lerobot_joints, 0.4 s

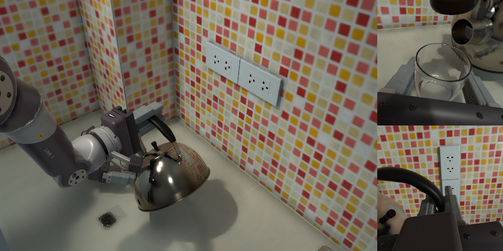R joints -38 74 16 70 32 -74 -107, 625 112 1116, 99 14 0, -2 12 99, 18. L joints 20 102 20 40 -62 -65 -164, 597 189 894, 77 -58 -28, -60 -80 0, 73. Torso joints 930. Camera 308 -405 1567, 48 61 -63, 78 -62 -1
{"right_j1.pos": -38.2, "right_j2.pos": 73.8, "right_j3.pos": 16.5, "right_j4.pos": 70.4, "right_j5.pos": 31.7, "right_j6.pos": -73.7, "right_j7.pos": -107.0, "right_grip.pos": 19, "left_j1.pos": 19.5, "left_j2.pos": 102.2, "left_j3.pos": 20.0, "left_j4.pos": 40.3, "left_j5.pos": -62.4, "left_j6.pos": -65.2, "left_j7.pos": -163.9, "left_grip.pos": 78, "t1.pos": 929.8}

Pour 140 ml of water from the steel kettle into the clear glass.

{"right_j1.pos": -38.6, "right_j2.pos": 73.6, "right_j3.pos": 16.3, "right_j4.pos": 70.5, "right_j5.pos": 32.2, "right_j6.pos": -73.5, "right_j7.pos": -109.2, "right_grip.pos": 0, "left_j1.pos": 19.6, "left_j2.pos": 102.1, "left_j3.pos": 20.1, "left_j4.pos": 40.4, "left_j5.pos": -62.3, "left_j6.pos": -65.3, "left_j7.pos": -164.0, "left_grip.pos": 70, "t1.pos": 930.2}
